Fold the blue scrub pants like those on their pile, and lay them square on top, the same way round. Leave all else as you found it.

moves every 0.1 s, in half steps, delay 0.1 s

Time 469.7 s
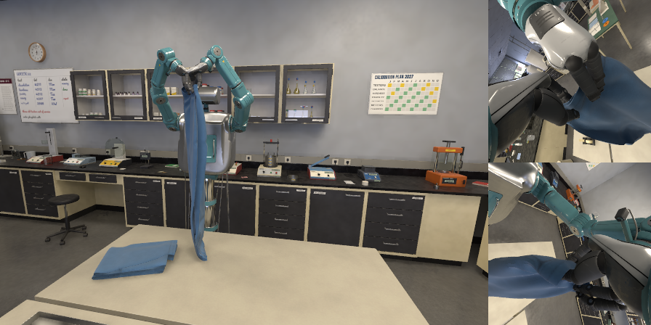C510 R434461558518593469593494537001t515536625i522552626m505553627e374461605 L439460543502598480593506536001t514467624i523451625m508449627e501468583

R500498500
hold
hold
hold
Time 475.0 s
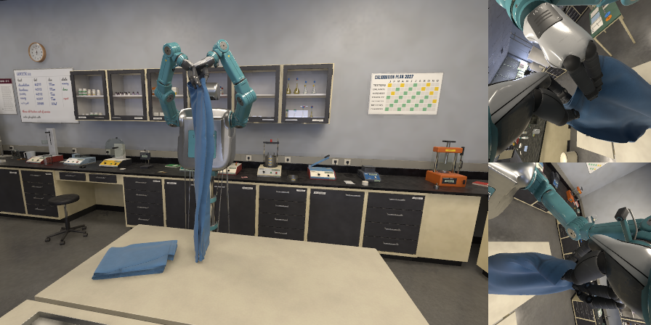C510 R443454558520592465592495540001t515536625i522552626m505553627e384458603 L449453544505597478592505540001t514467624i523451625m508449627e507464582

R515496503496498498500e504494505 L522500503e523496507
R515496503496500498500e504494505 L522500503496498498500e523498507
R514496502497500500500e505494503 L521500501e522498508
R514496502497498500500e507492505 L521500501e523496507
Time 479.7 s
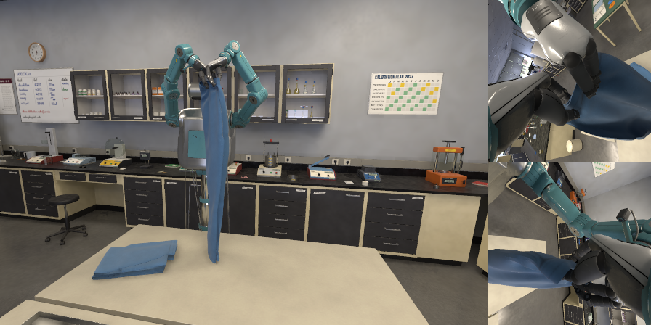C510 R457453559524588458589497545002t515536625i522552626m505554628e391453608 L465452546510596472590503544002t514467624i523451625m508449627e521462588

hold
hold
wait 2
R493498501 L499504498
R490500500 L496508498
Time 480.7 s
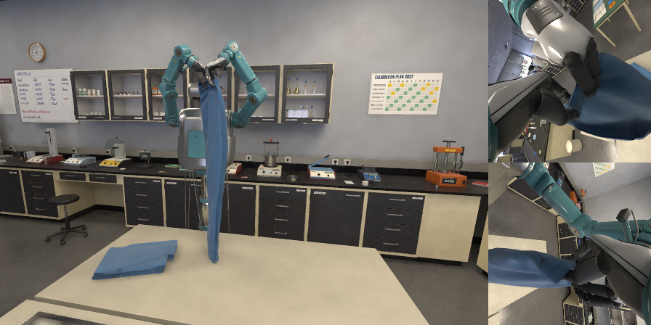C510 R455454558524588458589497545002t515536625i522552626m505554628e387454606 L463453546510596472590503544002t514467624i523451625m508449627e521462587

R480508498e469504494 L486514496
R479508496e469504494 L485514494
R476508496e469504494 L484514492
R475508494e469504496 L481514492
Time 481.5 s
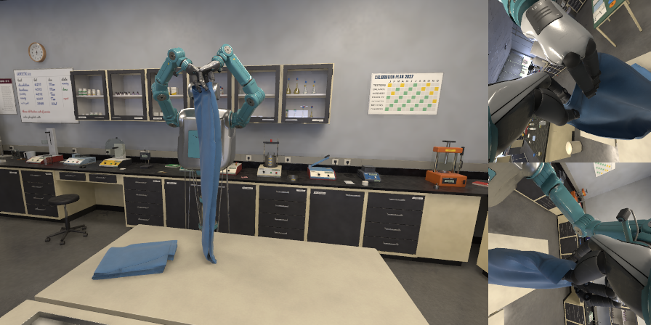C510 R447459556524588458589497545002t515536625i522552626m505554628e376456604 L456458544510596472590503544002t514467624i523451625m508449627e517464585

R467510493 L473516491
R467510493 L474516493
R468510495 L475516491
R468510495 L475516491
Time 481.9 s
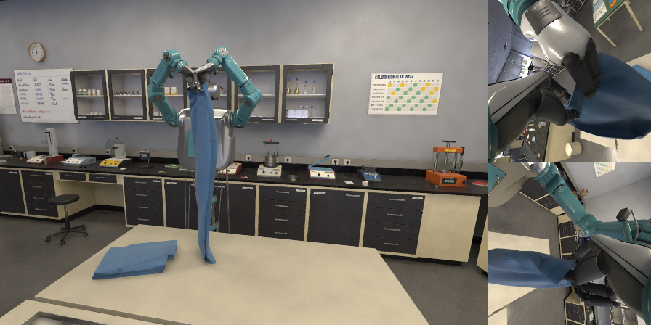C510 R441461555524588458589497545002t515536625i522552626m505554628e370458603 L450460542510596472590503544002t514467624i523451625m508449627e514465583

R469512494500502500500 L474516493
R471510495 L477516493499502498500
R471510495 L477516493
R472510497500502500500 L477516493
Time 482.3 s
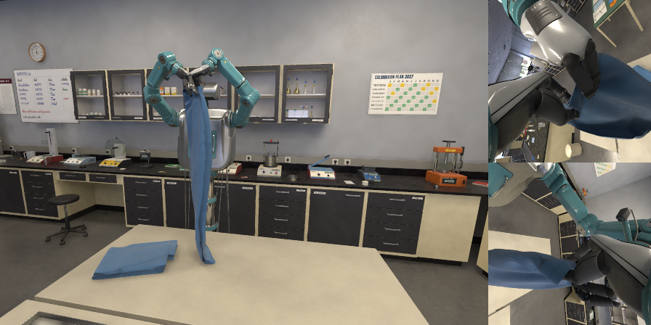C510 R435464553524588458589497545002t515536625i522552626m505554628e363461602 L443463541510595472590503544002t514467624i523451625m508449627e509466582

R472510497 L479516493
R475508497 L481514495500502500500
R476508499500502500500 L482514494
R478508497 L485512494
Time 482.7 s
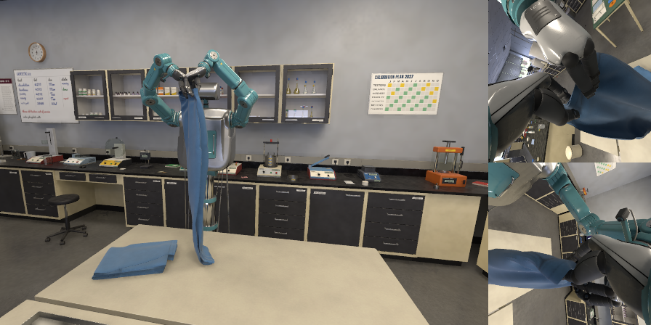C510 R430467552524588458590497544002t515536625i522552626m505554628e359464602 L438466540510596472590503543002t514467624i523451625m508449627e506467581

R480506498 L486512496
R482504499 L488510497
R487502500498502501500 L493508498
hold
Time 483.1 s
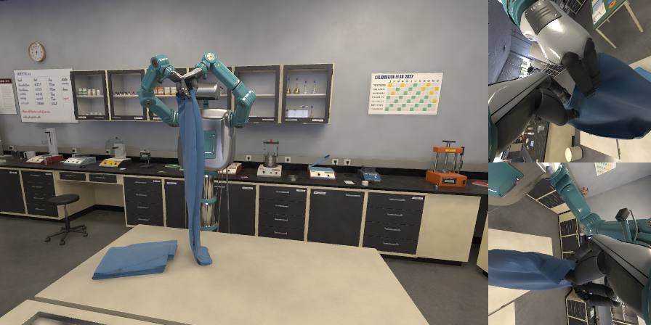C510 R427468552524588458590497544002t515536625i522552626m505554628e357465602 L435467539510596472590504543002t514467624i523451625m508449627e505467580

R497498502500502500500
hold
hold
hold
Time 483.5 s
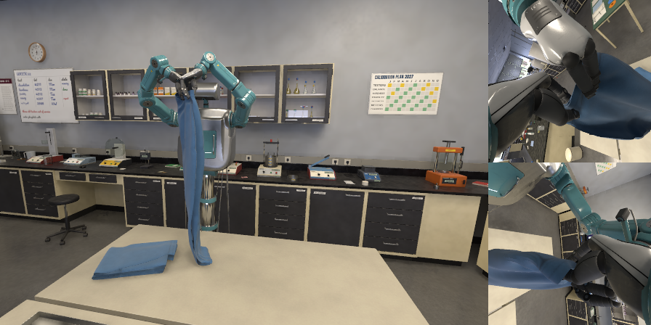C510 R427469552523588458590497543002t515536625i522552626m505554628e356465602 L435468539509596472590504543002t514467624i523451625m508449627e504467580

hold
hold
hold
hold
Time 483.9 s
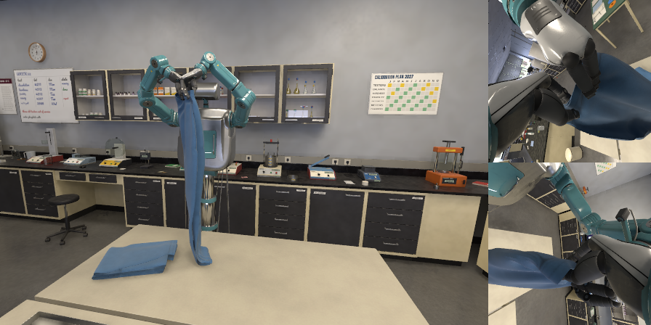C510 R427469552523588458590497543002t515536625i522552626m505554628e356465602 L435468539509596472590504543002t514467624i523451625m508449627e504467580

hold
hold
hold
hold
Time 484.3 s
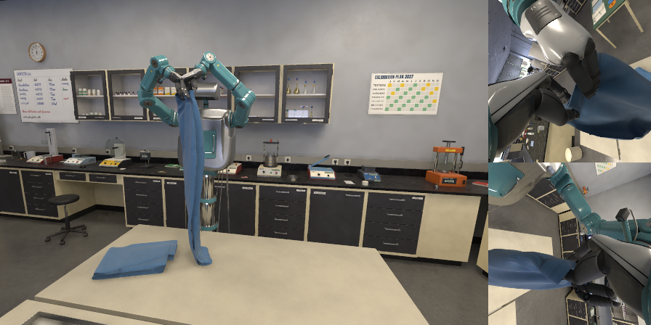C510 R427469552523588458590497543002t515536625i522552626m505554628e356465602 L435468539509596472590504543002t514467624i523451625m508449627e504467580

hold
hold
hold
hold
hold
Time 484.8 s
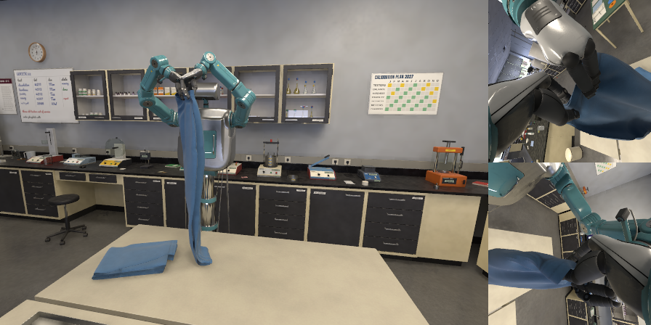C510 R427469552523588458590497543002t515536625i522552626m505554628e356465602 L435468539509596472590504543002t514467624i523451625m508449627e504467580

hold
hold
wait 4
R492502499 L498508497
R484508500 L492514496502502499500
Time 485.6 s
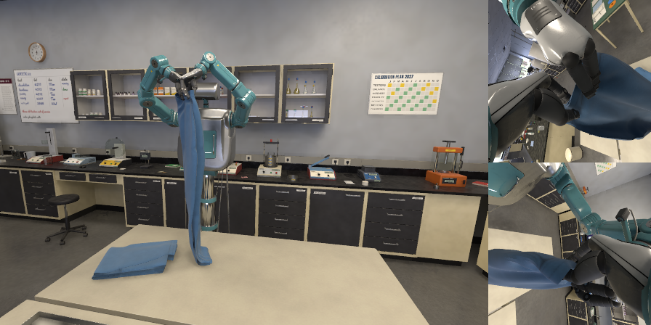C510 R427469552523588458590497543002t515536625i522552626m505554628e356465602 L435468539509596472590504543002t514467624i523451625m508449627e504467580

R479514499501502502500e479502506 L485518497
R476514499 L481520495
R473516498 L478522495500502500500
R473518498502504499500 L478524495
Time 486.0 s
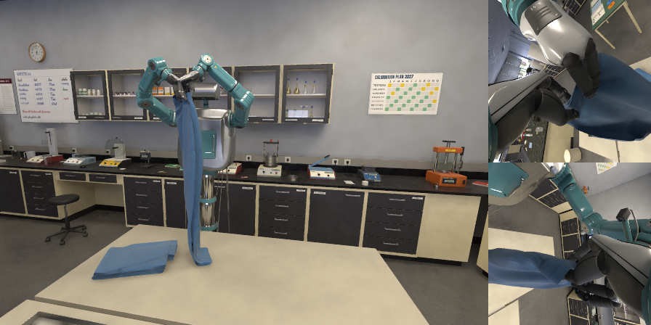C510 R423473551522588458590497543002t515536625i522552626m505554628e352467603 L430472539509596473591503542002t514467624i523451625m508449627e502469579

R472520497 L478526495500502500500
R470522498501502502500 L475528494
R468522498501502502500 L472528494500502500500
R468522498 L472528494500504500500
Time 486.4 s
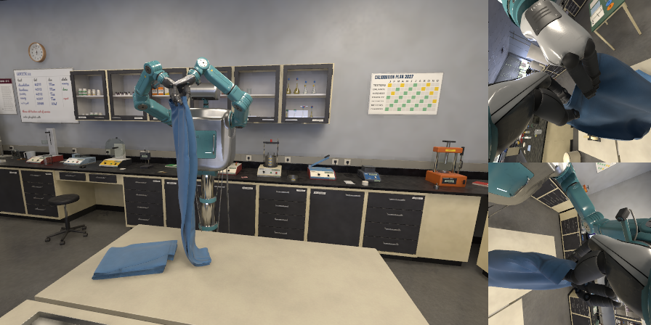C510 R418477551522589459591497541002t515536625i522552626m505554628e348470603 L425476538508596473591504541002t514467624i523451625m508449627e500471578

R468524498503502500500 L472530494
R468524498503504500500 L472530494502502499500
R468524498 L472530494503502500500e485508497
R466524499501502502500 L469530494
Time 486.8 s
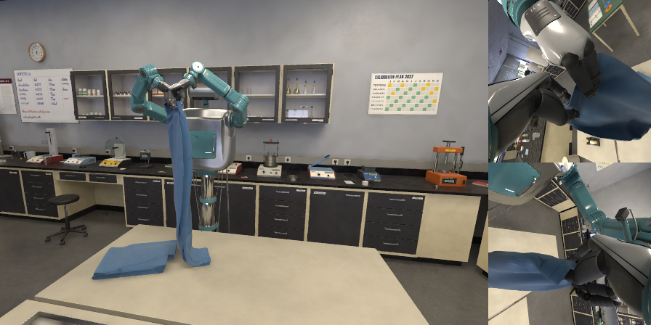C510 R412482550521589460592496540002t515536625i522552626m505554628e343473604 L419481537508596474592503539002t514467624i523451625m508449627e496473577

R465524497501502502500 L471530495500502500500
R468524498501502502500 L472530494500502500500
R469524496501504502500 L472528494500502500500
R470522498503504500500 L475528494500502500500
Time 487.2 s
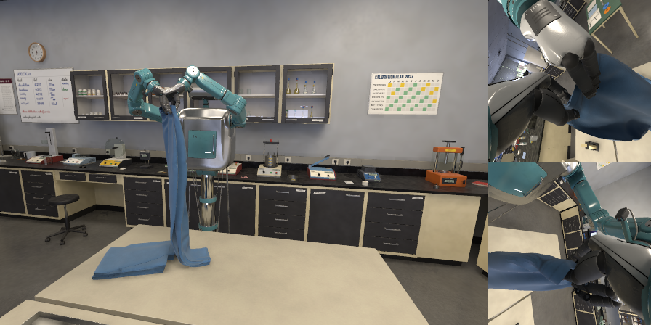C510 R405488549520590461592497539002t515536625i522552626m505554627e338478605 L412488536507596474592504538001t514467624i523451625m508449627e490476576

R470522498 L476528496501502502500
R473520498501502502500 L476524496501502502500
R474518500501502502500e481502512 L478522495500502500500
R477516500e483502511 L481522495
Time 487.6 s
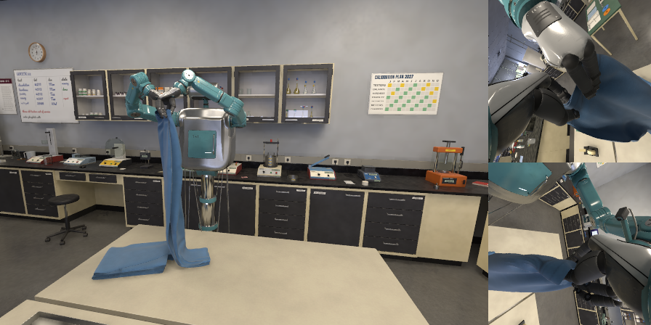C510 R400493548519590462593496537002t515536625i522552626m505554627e334480607 L406492535506597475593504537001t514467624i523451625m508449627e487478576

R479514499501502502500 L483520495500502500500
R482512499 L488516497
L493510498
hold
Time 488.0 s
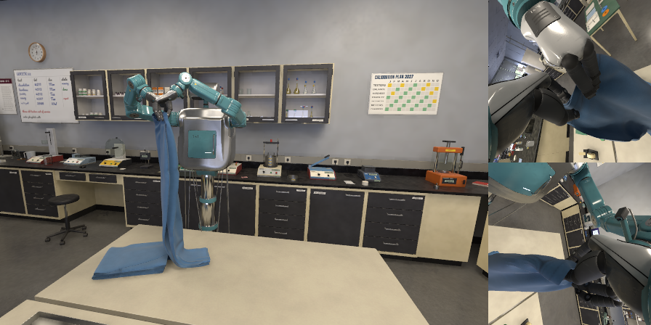C510 R396496548518591462593496537002t515536625i522552626m505554627e332482608 L403495535505597475593504536001t514467624i523451625m508449627e484480576

hold
hold
hold
hold
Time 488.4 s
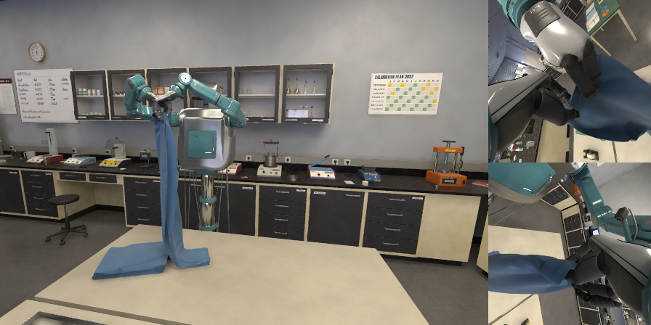C510 R397496548518591462593497537002t515536625i522552626m505554627e332482608 L403495535505597475593504536001t514467624i523451625m508449627e484480576

hold
hold
hold
hold
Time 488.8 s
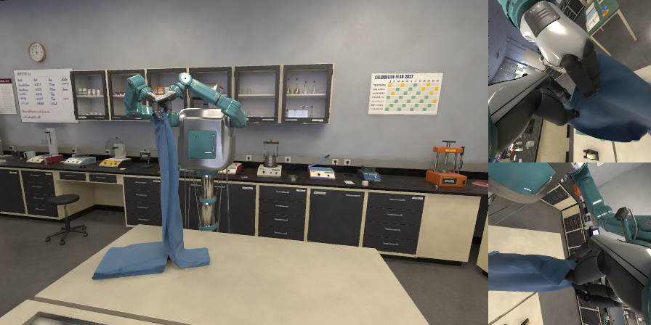C510 R396496548518591462593497537002t515536625i522552626m505554627e332482608 L403495535505597475593504536001t514467624i523451625m508449627e484480576

hold
hold
hold
hold
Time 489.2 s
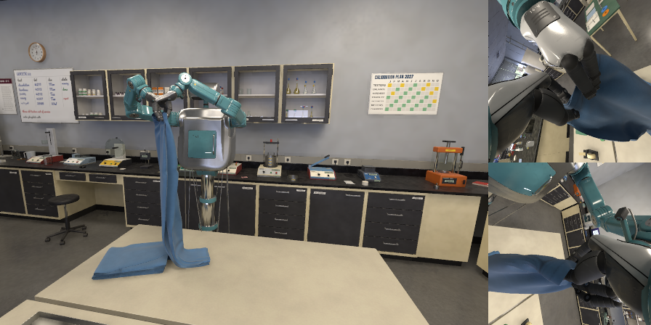C510 R396496548518591462593497537002t515536625i522552626m505554627e332482608 L403495535505597475593504536001t514467624i523451625m508449627e484480576

hold
hold
hold
hold
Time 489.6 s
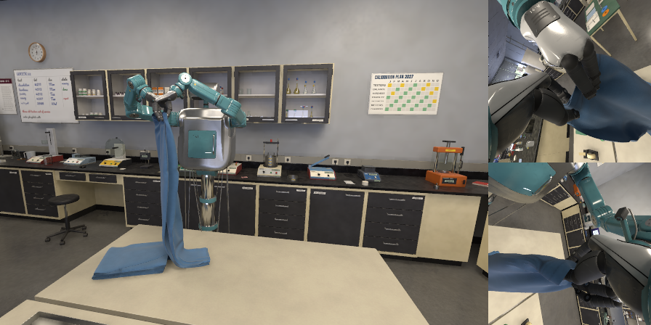C510 R396496548518591462593497537002t515536625i522552626m505554627e332482608 L403495535505597475593504536001t514467624i523451625m508449627e484480576

hold
hold
hold
hold
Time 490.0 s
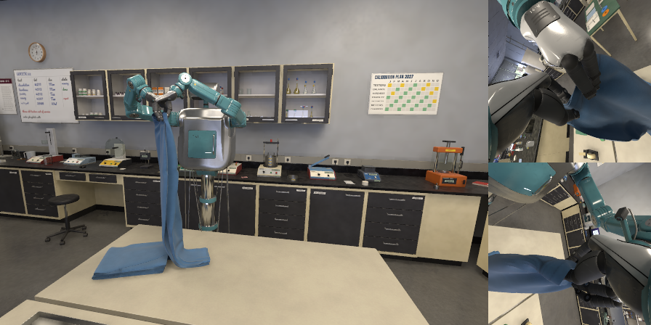C510 R396496548518591462593497537002t515536625i522552626m505554627e332482608 L403495535505597475593504536001t514467624i523451625m508449627e484480576

hold
hold
hold
hold
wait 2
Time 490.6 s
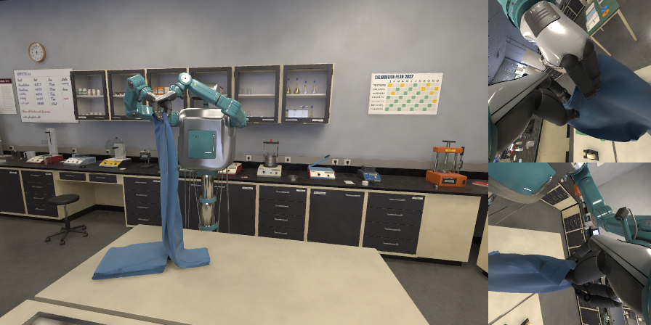C510 R396496548518591462593497537002t515536625i522552626m505554627e332482608 L403495535505597475593504536001t514467624i523451625m508449627e484480576

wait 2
R493502501 L498506497
R487506500 L492510496
R482510499500502500500 L488514497
R478512502 L483516498500502500500
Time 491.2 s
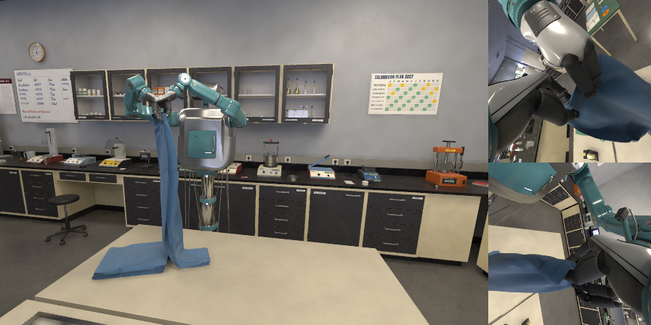C510 R395497548518591462593497537002t515536625i522552626m505554627e331483608 L402496534505597475593504536001t514467624i523451625m508449627e483480576

R477514500 L482518499
R477514500500502500500 L482518496499502498500
R477514500 L480520498
R474516500 L478520497
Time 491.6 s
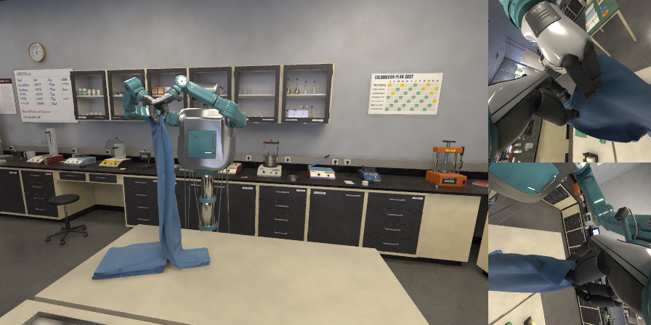C510 R391500548518591462593496536002t515536625i522552626m505554627e329485610 L398499534505597475593504535001t514467624i523451625m508449627e479482577

R473516501500502500500 L476520496500502500500
R473516501 L476522496
R473516498 L478522497500502500500
R474518500500502500500 L478522497e482496504
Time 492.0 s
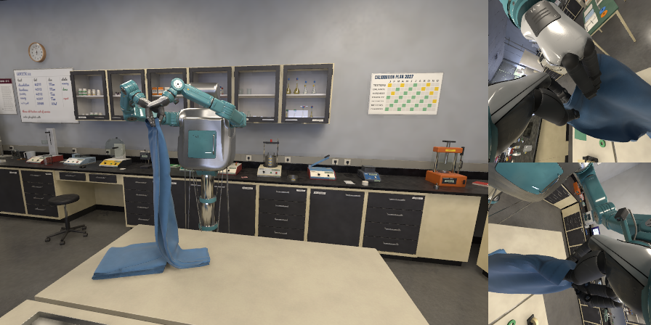C510 R387503547518591462594496535002t515536625i522552626m505554627e327487611 L393503534505597476594504535001t514467624i523451625m508449627e476483577

R474516500 L479520496e487488506
R474516500498504501500 L478520497499502498500e486486508
R474516500 L478520497e483492508
R476514501 L479518496500502500500e482498506
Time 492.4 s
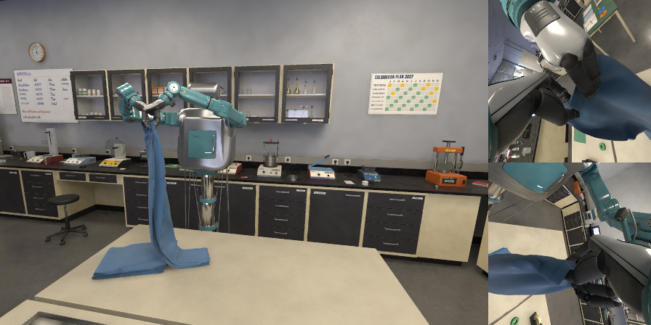C510 R381507547517591461594496534002t515536625i522552626m505554627e324490613 L387507533505597475594504534001t514467624i523451625m508449627e471481579

R477514500 L482516496e485498507
R480512500 L485516497e487498506
R483510501500502500500 L488514497e487498506
R486508501 L490512497e487500503
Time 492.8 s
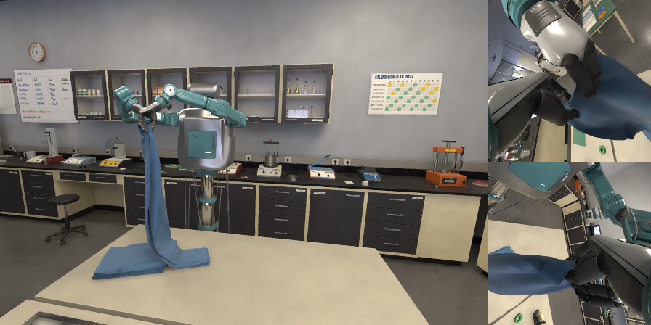C510 R377510547517591461594496534002t515536625i522552626m505554627e323491614 L384510533504597476594504533001t514467624i523451625m508449627e468480580

L494508499499502498500e495498504
R496500501 L499504498
hold
hold
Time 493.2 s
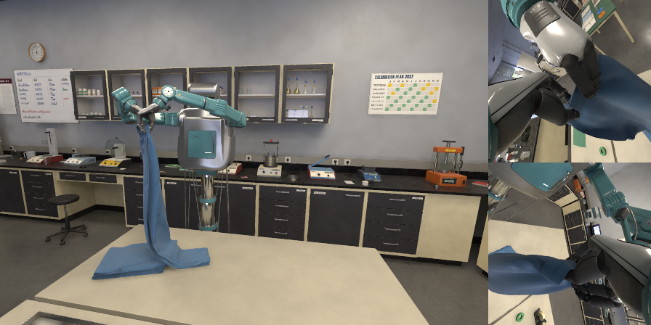C510 R376511547517591461594496533002t515536625i522552626m505554627e322491615 L382511533505597475595504532001t514467624i523451625m508449627e466480581

L502502499500500500500
hold
hold
hold
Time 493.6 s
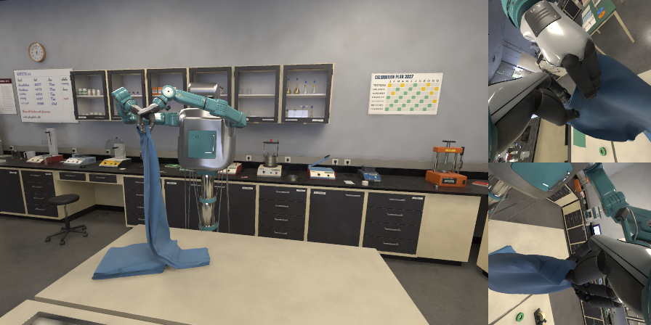C510 R376511547517591461594496533002t515536625i522552626m505554627e322491615 L382511533504597475594504533001t514467624i523451625m508449627e466480581

hold
hold
hold
hold
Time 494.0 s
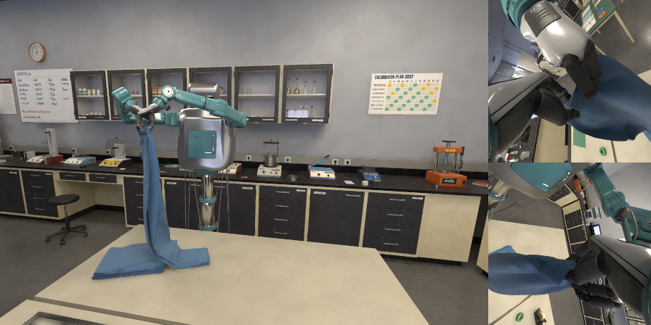C510 R376511547517591461594496533002t515536625i522552626m505554627e322491615 L382511533504597475594504533001t514467624i523451625m508449627e466480581

hold
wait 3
L504502499
R501498502 L506502498
R506498501 L510502497 B500498499
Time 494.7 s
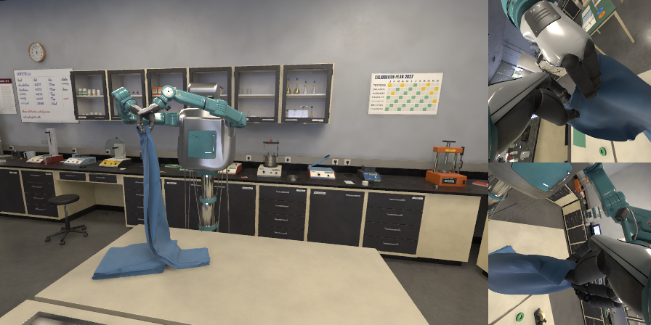C510 R376511547517591461594496533002t515536625i522552626m505554627e322491615 L382511533504597475594504532001t514467624i523451625m508449627e467480581

R509498498 L512502496 B500496499
R509498498 L513504497 B500495499
R510498500500500500500 L515504496 B500494499
R516498498 L521502494 B500493498
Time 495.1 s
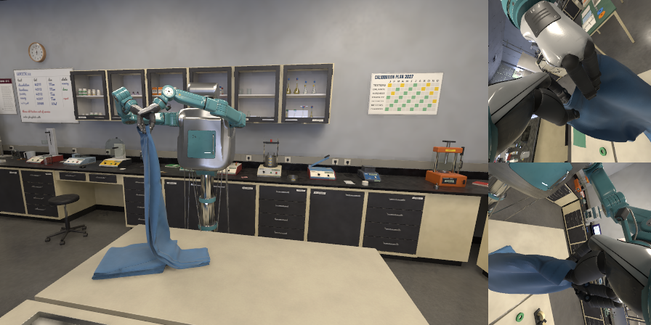C510 R376511546517591461594496533002t515536625i522552626m505554627e321491615 L382511533504597475595504532001t514467624i523451625m508449627e467480580

R520498497 L526502495500498500500 B500491498
R523498497500500500500 L528502493 B500490498
R523498497 L528504493 B500490498
R525498496 L531504494 B500489497
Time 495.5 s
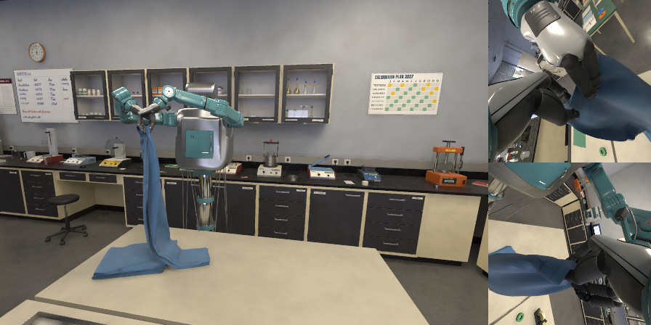C510 R376511547517591462594496533002t515536625i522552626m505554627e319491614 L382511533504597475594504533001t514467624i523451625m508449627e468480579

R529498495500500500500e513494490 L535502493 B500488497
R532498495500498500500e514488489 L537502491 B500487497
R533498494e517490486 L538502493499498498500 B500487497
R533498494 L539502492 B501486497
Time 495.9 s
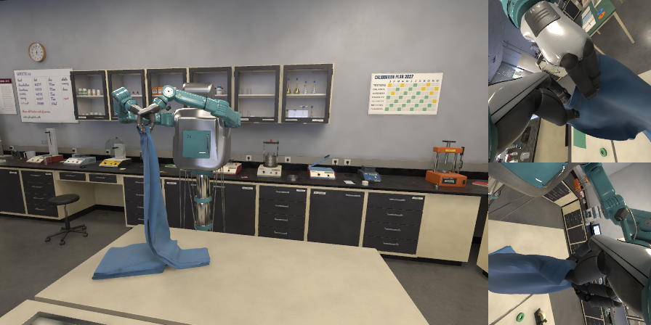C510 R376511547517591462594496533002t515536625i522552626m505554627e316490613 L382511533504597475595505532001t514467624i523451625m508449627e468481577

R536500494 L542502492502498499500 B501485497
R538498493 L544502491 B500484497
R539498495500498500500 L544504491 B500484496
R539498495 L545502492499498498500 B500484496
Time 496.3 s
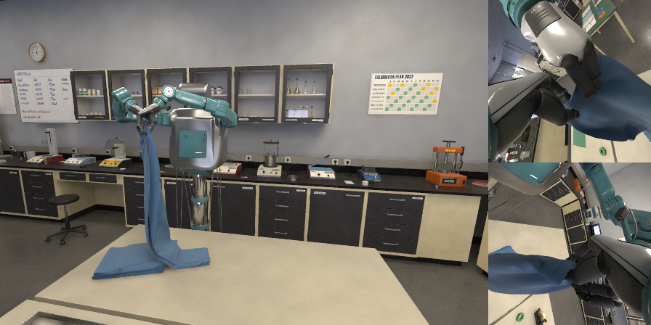C510 R376511546517591462595496532002t515536625i522552626m505554627e313490612 L382511533504597476595504532001t514467624i523451625m508449627e468482577

R541498493 L547502491 B500484496
R542498492498498501500 L548502490e543498499 B500483496
R542498492 L548504490 B500483496
R541498493 L545502490500498500500 B500483497
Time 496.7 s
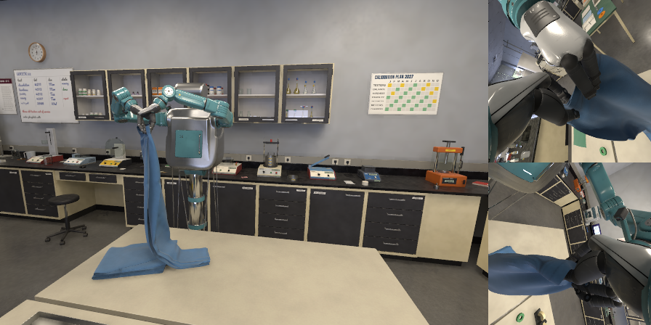C510 R376511546517591462594496533002t515536625i522552626m505554627e311489610 L382511533504597475595504532002t514467624i523451625m508449627e468482577

R541498493500500500500 L545502492 B500484497
R541498493 L547502491 B500484496
R541500493500498500500e527490486 L547502491 B500484496
R541500493 L544504491502498499500 B500484496
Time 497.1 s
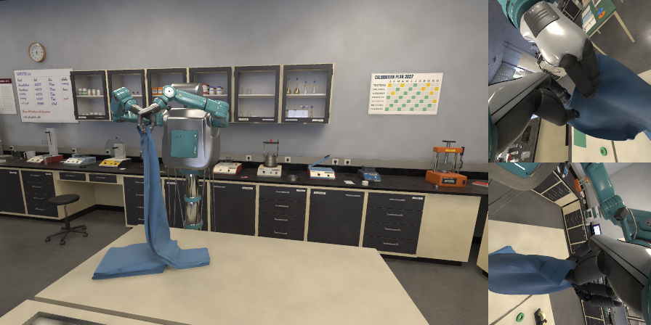C510 R377511546517591462594496533002t515536625i522552626m505554627e310488610 L383511533504597475595505532002t514467624i523451625m508449627e468483578

R538498493 L543504489 B500484497
R536500494 L542504492 B500485497
R533498494 L541502493499498498500 B500486497
R535498496500498500500 L541502493 B500487496
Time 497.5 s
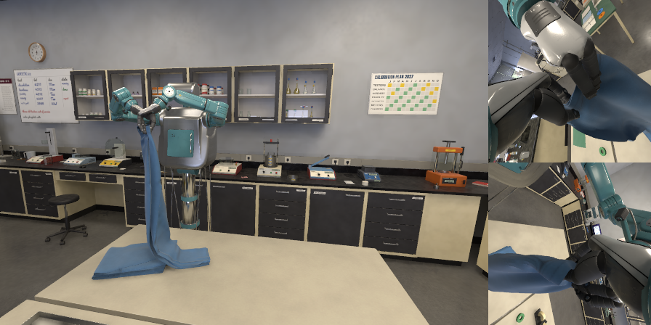C510 R377512546517591462594496533002t515536625i522552626m505554627e309487609 L383511533504597476595504532002t514467624i523451625m508449627e467484579

R533498494 L538502493 B501487497
R531498494 L535502493 B501488497
R526498495 L532502492 B500489498
R525498496498500501500 L529502495500498500500 B500490498
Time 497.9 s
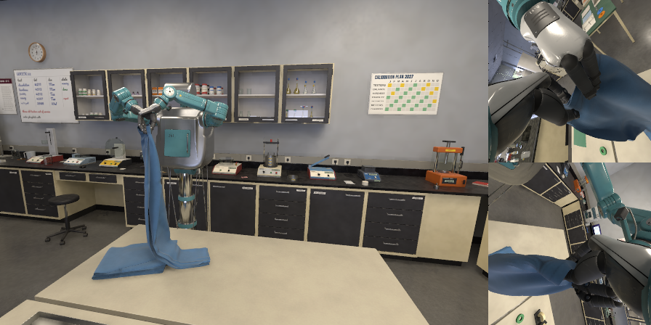C510 R377512546517591462594496533002t515536625i522552626m505554627e309487609 L383511533504597475595504532001t514467624i523451625m508449627e466485581

R524496499 L528502496 B500490498
R522496498 L525502496 B500491498
R516498498 L522504495 B500493498
R513498497 L519504495 B500494498
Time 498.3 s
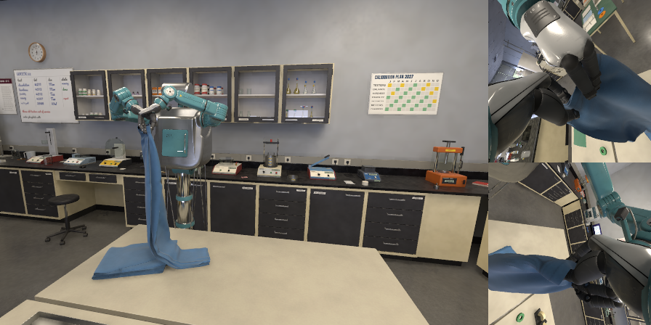C510 R377511546517591462594497533002t515536625i522552626m505554627e309486609 L383511533504597475594504532001t514467624i523451625m508449627e466485582

R512498499500500500500 L516502495 B500495499
R510498500 L513502497 B500496499
R506498501 L512502499
hold
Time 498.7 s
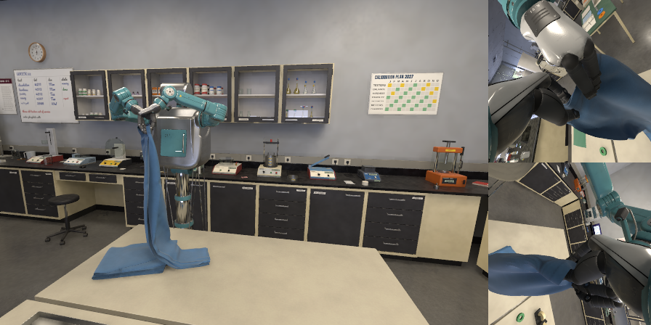C510 R377511546517591462594496533002t515536625i522552626m505554627e309486609 L383511533504597475595504532001t514467624i523451625m508449627e465486582

R500498500
hold
hold
hold
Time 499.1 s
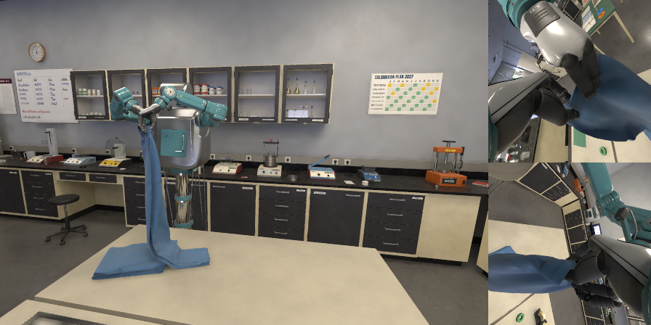C510 R378511546517591462594496533002t515536625i522552626m505554627e309486609 L384511533504597475595504532001t514467624i523451625m508449627e465486583

R498500501500500500500 L498500501
hold
hold
hold
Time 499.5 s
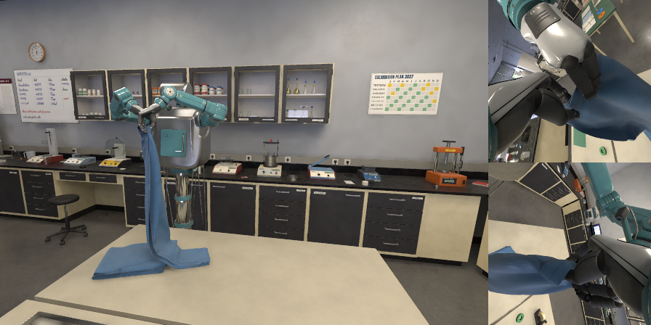C510 R378512546517591462594496533001t515536625i522552626m505554627e310486609 L383511533504597475595504532001t514467624i523451625m508449627e465486583

R498498501
hold
hold
hold
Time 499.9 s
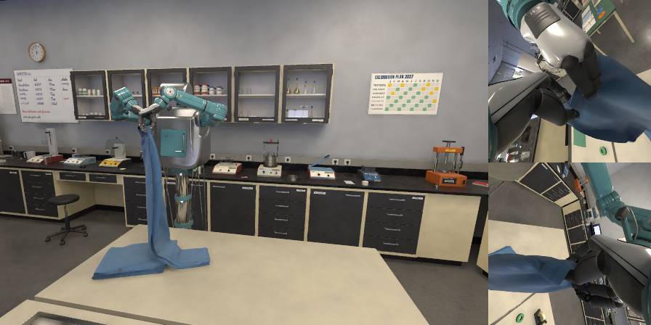C510 R378512546517591462594496533001t515536625i522552626m505554627e310486609 L383511533504597475595504532001t514467624i523451625m508449627e465486583

hold
hold
hold
hold
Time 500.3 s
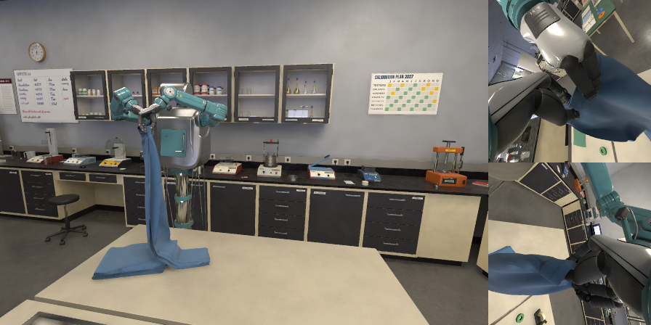C510 R378512546517591462594496533001t515536625i522552626m505554627e310486609 L383511533504597475595504532001t514467624i523451625m508449627e465486583

hold
hold
hold
hold
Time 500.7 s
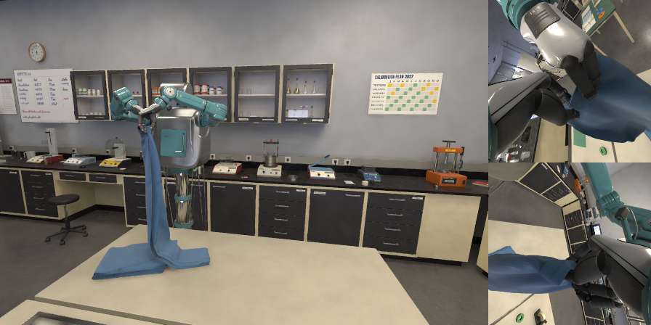C510 R378512546517591462594496533001t515536625i522552626m505554627e310486609 L383511533504597475595504532001t514467624i523451625m508449627e465486583

hold
hold
hold
R493504501 L494506499
